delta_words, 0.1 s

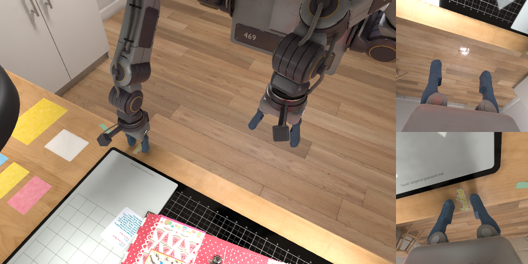R -165 661 482, 0 100 0, -86 0 51, 30. L 152 459 365, 0 100 0, -86 0 51, 72. Base. Camera 1434, 0 78 62, 100 0 0

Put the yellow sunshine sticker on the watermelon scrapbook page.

R down 2 tipaway 0 close 4 B500500500
